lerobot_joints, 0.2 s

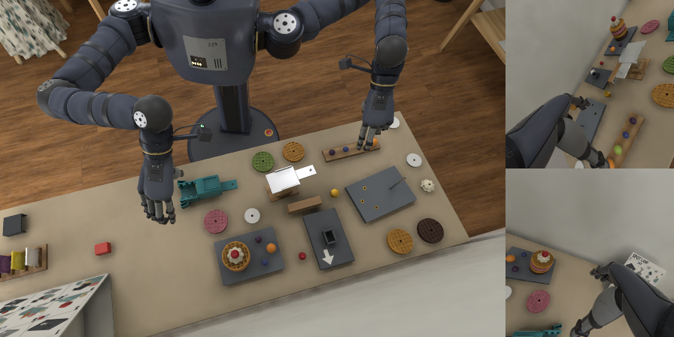R joints 98 15 -73 91 -118 98 -109, 568 10 261, 0 0 -100, 100 0 0, 96, tips 15 -12 123, 21 106 124, 4 106 125, -13 107 122, -28 104 102. L joints 76 130 -65 132 100 -60 0, 282 487 188, -4 11 -99, -100 5 5, 96, tips 15 12 123, 24 -105 124, 6 -106 125, -10 -40 67, -21 -39 59. Torso joints 604. Camera 746 233 932, -37 -6 -92, -13 99 -2
{"right_j1.pos": 98.2, "right_j2.pos": 14.6, "right_j3.pos": -73.3, "right_j4.pos": 91.4, "right_j5.pos": -117.9, "right_j6.pos": 98.4, "right_j7.pos": -109.5, "right_grip.pos": 100, "right_thumb_x.pos": 14.9, "right_thumb_y.pos": -11.9, "right_thumb_z.pos": 123.1, "right_index_x.pos": 21.1, "right_index_y.pos": 105.6, "right_index_z.pos": 124.2, "right_middle_x.pos": 3.9, "right_middle_y.pos": 106.2, "right_middle_z.pos": 125.3, "right_ring_x.pos": -12.6, "right_ring_y.pos": 106.7, "right_ring_z.pos": 121.6, "right_little_x.pos": -28.2, "right_little_y.pos": 104.3, "right_little_z.pos": 102.2, "left_j1.pos": 76.0, "left_j2.pos": 130.4, "left_j3.pos": -65.2, "left_j4.pos": 132.0, "left_j5.pos": 99.6, "left_j6.pos": -60.1, "left_j7.pos": 0.3, "left_grip.pos": 100, "left_thumb_x.pos": 15.1, "left_thumb_y.pos": 12.3, "left_thumb_z.pos": 123.0, "left_index_x.pos": 23.9, "left_index_y.pos": -105.4, "left_index_z.pos": 124.3, "left_middle_x.pos": 5.9, "left_middle_y.pos": -106.2, "left_middle_z.pos": 125.3, "left_ring_x.pos": -10.0, "left_ring_y.pos": -39.8, "left_ring_z.pos": 66.6, "left_little_x.pos": -21.0, "left_little_y.pos": -38.7, "left_little_z.pos": 59.4, "t1.pos": 603.6}

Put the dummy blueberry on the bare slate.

{"right_j1.pos": 98.2, "right_j2.pos": 14.6, "right_j3.pos": -73.3, "right_j4.pos": 91.2, "right_j5.pos": -117.9, "right_j6.pos": 98.4, "right_j7.pos": -109.6, "right_grip.pos": 100, "right_thumb_x.pos": 14.9, "right_thumb_y.pos": -11.9, "right_thumb_z.pos": 123.1, "right_index_x.pos": 21.1, "right_index_y.pos": 105.6, "right_index_z.pos": 124.2, "right_middle_x.pos": 3.9, "right_middle_y.pos": 106.2, "right_middle_z.pos": 125.3, "right_ring_x.pos": -12.6, "right_ring_y.pos": 106.7, "right_ring_z.pos": 121.6, "right_little_x.pos": -28.2, "right_little_y.pos": 104.3, "right_little_z.pos": 102.2, "left_j1.pos": 79.2, "left_j2.pos": 132.6, "left_j3.pos": -70.4, "left_j4.pos": 132.9, "left_j5.pos": 99.9, "left_j6.pos": -58.0, "left_j7.pos": 0.3, "left_grip.pos": 100, "left_thumb_x.pos": 15.0, "left_thumb_y.pos": 12.0, "left_thumb_z.pos": 123.1, "left_index_x.pos": 23.6, "left_index_y.pos": -105.5, "left_index_z.pos": 124.3, "left_middle_x.pos": 5.5, "left_middle_y.pos": -106.2, "left_middle_z.pos": 125.3, "left_ring_x.pos": -10.1, "left_ring_y.pos": -40.0, "left_ring_z.pos": 66.2, "left_little_x.pos": -21.2, "left_little_y.pos": -38.4, "left_little_z.pos": 60.2, "t1.pos": 602.7}
